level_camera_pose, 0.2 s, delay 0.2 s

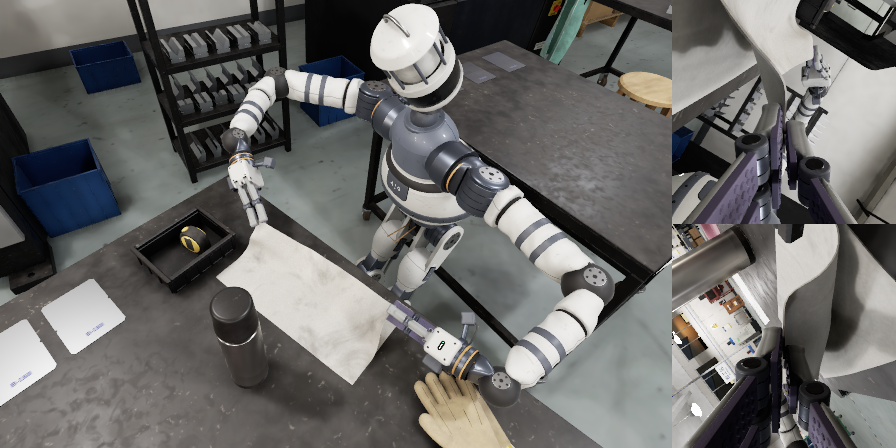R -159 736 686, 35 35 -87, 35 81 47, 2. L 153 739 433, -70 14 70, -45 -85 -28, 2. Camera 1683, 3 74 68, 100 -4 0
R460684422535535413535581547002 L538685358430514570455415472002

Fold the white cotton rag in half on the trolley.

R465694428531530410520591537000 L544694365432528568464407502000
